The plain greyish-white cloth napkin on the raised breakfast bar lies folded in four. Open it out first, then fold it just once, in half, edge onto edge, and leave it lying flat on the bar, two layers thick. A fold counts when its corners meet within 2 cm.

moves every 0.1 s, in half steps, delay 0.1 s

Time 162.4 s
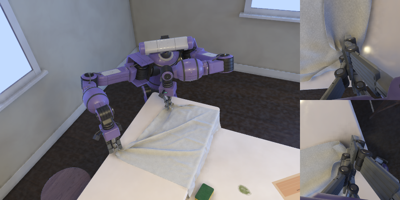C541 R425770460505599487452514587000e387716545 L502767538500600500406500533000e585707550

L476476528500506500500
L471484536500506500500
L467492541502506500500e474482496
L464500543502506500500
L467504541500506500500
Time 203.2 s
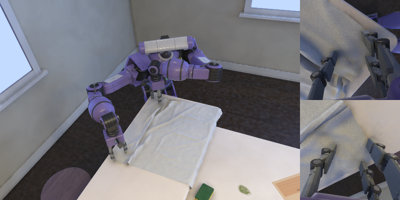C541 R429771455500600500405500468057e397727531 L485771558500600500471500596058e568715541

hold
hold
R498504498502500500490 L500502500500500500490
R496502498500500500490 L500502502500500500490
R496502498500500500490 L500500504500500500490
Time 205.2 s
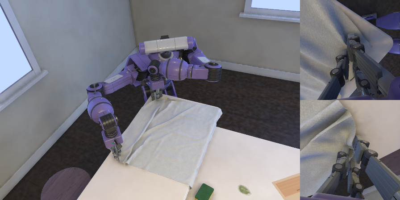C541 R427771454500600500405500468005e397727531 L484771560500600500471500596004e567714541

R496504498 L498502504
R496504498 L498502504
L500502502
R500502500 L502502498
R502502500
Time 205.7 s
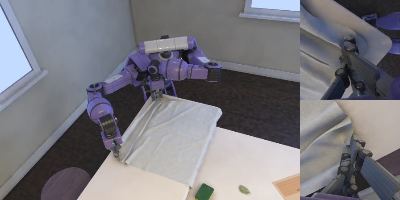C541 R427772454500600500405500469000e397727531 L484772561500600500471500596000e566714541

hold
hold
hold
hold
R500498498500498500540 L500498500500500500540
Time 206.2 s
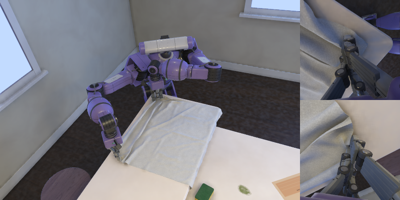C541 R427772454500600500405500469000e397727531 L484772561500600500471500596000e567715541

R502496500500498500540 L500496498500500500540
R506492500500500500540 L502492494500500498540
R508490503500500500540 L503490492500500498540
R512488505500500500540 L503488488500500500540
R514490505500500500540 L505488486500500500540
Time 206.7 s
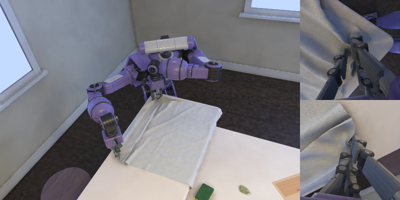C541 R428770455500600500405500468003e397727531 L485770559500600500471500596023e567714541

R514490505500500500540 L505490486500500500530
R514492505500500500532 L503494486
R512496503 L503496488
R508498503 L503498492
hold
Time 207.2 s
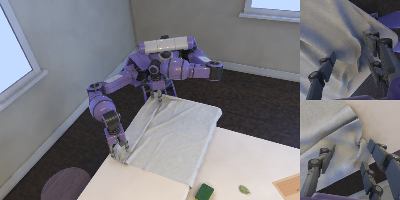C541 R432768456500600500405500468063e397726530 L486768556500600500471500596063e568713542

hold
hold
R506502502500500500496 L496502496500500500490
R509504507 L493504493
R506508504 L494506496
R500510502 L498508498
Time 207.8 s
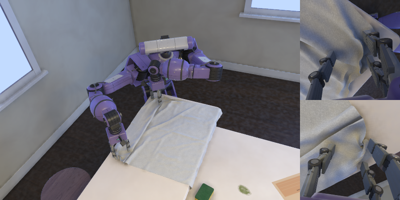C541 R433769457500600500405500468063e397726530 L485769555500600500471500596063e568714542

R500512500 L500510498
R500512500 L500510500
R500508500 L500508500
R500506500 L500506500
hold
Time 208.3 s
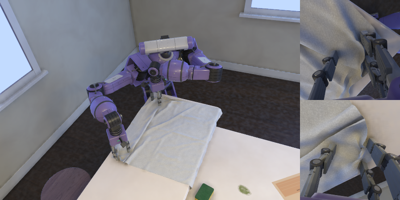C541 R433771457500600500405500468059e397727531 L485771555500600500471500596053e568715541

hold
hold
R508502503500500500490 L503502492500500500490
R518500505500500500490 L503502484500500500490
R522500506500500500490 L505502482500500500490
R518502505500500500490 L505502482
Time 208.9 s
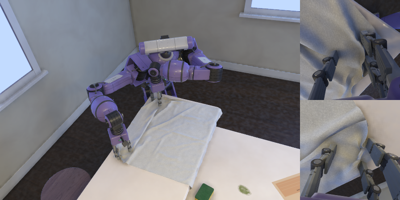C541 R435771458500600500405500468051e397727531 L485771553500600500471500596049e568715541

R510502503500500500490 L503502490502500500490
R504502500500500500490 L500502496502500500490
R500504500500500500490 L500502500500500500490
R500504500500500500490
R500504500502500500490 L500502500
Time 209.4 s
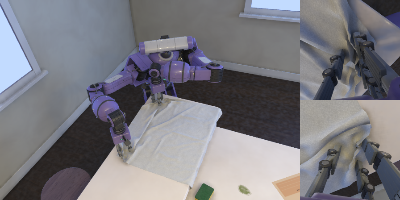C541 R437771458500600500405500468039e397727531 L486771551500600500471500596026e569716541

R500504498502500500490
R498504498500500500490
L500502500
hold
hold
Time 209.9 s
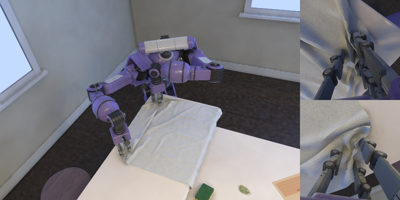C541 R437771458500600500405500468027e397727530 L486771551500600500471500596026e569716541

hold
R500502500
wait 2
R504502500500500500490 L502502494500500500490
R510502503500500500490 L503502488500500500490
R512504503500500500490 L503504486500500500490
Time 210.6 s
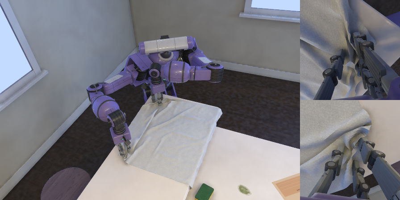C541 R438771459500600500405500468024e397727530 L486771550500600500471501596025e569716541

R512504503500500500490 L503504488502500500490
R508504503500500500493 L503504492502500500492
R506506500500500500493 L502506494500500500493
R504506500500500500495 L502504496500500500495
R502504500 L502504496
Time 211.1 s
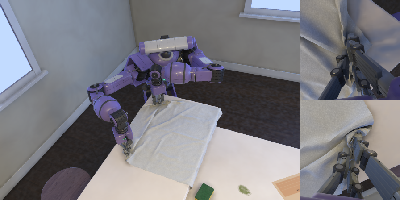C541 R440772459500600500405500468003e397727530 L487772548500600500471500596002e570717541

L500504498
R498506498
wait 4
R498502500
R498500500
hold
hold
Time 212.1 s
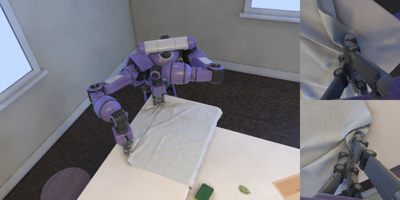C541 R440772459500600500405500468001e397727530 L487772548500600500471500596000e571717541

R500502498
hold
hold
R500500500500500500507
R500498500
hold
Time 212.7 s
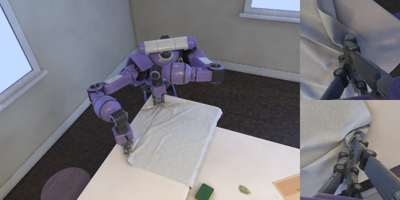C541 R440772459500600500405500468001e398727530 L487772548500600500471500596000e571717541

hold
hold
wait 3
R498500498500500500495
R498498500
R500500500
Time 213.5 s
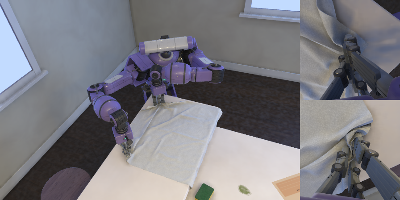C541 R440771459500600500405500468007e398727530 L487772548500600500471500596000e571717541

hold
R500504500
R500506500
hold
R500504498
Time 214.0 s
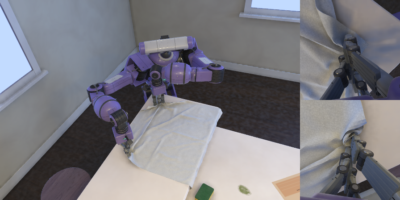C541 R440772459500600499405500468000e397727530 L487772548500600500471500596000e571717541

hold
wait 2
R502490500502506500500 L502490498500494500500
R506478498502514500500 L504478496500486500500
R512470497500520500500 L509470493500480500500
R516468495500522500500 L511468491500476500500
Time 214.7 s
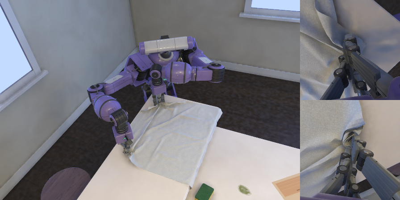C541 R441770459500600500404500473000e398727529 L487770547500600500466500594000e571716542

R523466494500526500500 L515466489500472500500
R527468492500530500500 L521466486498470500500
R531472488500532500500e528488482 L528470482500466500500
R537476485500532500500 L532476482500464500500
R541482483500532500500 L536484481500464500500
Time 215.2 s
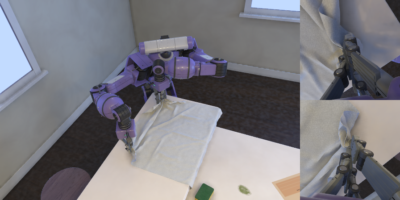C541 R447761457500600500400500499000e404725525 L492761544500600500442500582000e576710545

R544490481500532502500e538492479 L538490479500466500500
R544498479500532502500e538488481 L540496477500466500500
R546500480498532500500e538494479 L540500479500468500500
R539504483498528500500e532498482 L535504483500474500500e529492518
R531504486500522500500 L529504484500478498500e523494514
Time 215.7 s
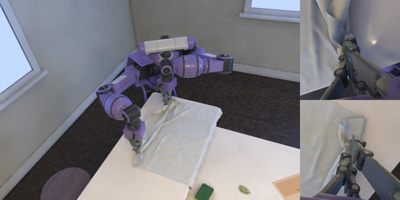C541 R459758452500600500404500529000e415723519 L503758538500600500419500559000e585708550

R523504490500514500500 L519502489498484498500
R515502493500510500500 L513502493498490500500
R506502496 L506502496500496500500
hold
R500500500
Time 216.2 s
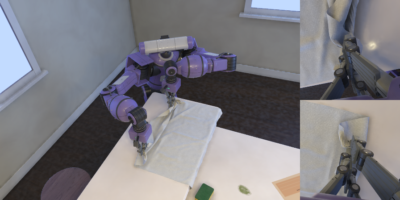C541 R465759449500600501409499542000e420723516 L508759535500600500412500548000e590708552

hold
hold
hold
R510504495498502500500 L517504493500498500500
R523508490 L533508487
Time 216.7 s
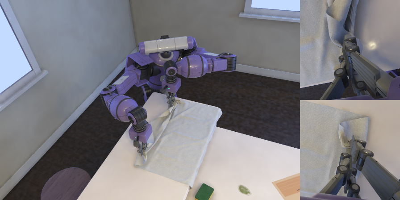C541 R465759449500600500409500542000e420723516 L508759535500600500412500548000e590708552

R535512487500504500500 L546512482500496500500
R539516485500504500500 L548516480500496500500
R533524485 L542524481500496500500
R527530486500502500500 L531530484
R519532489 L521530490
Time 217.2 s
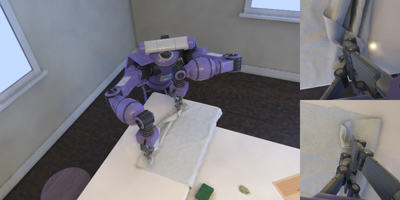C541 R473764445500600500410500544000e427724513 L519764530500600500410500545000e598712556

R513530493 L515530493
R506524496 L506524498
R502518500 L500518500
R500514500 L500512500
R500510500 L500510500
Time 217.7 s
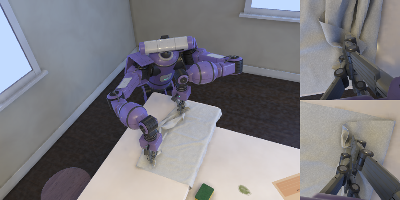C541 R476771444500600500410500545000e429728511 L522770529500600500410500544000e601716557

R500504500
hold
hold
R498502500 L500502500
R496504502 L498504502
R490504503 L490504503
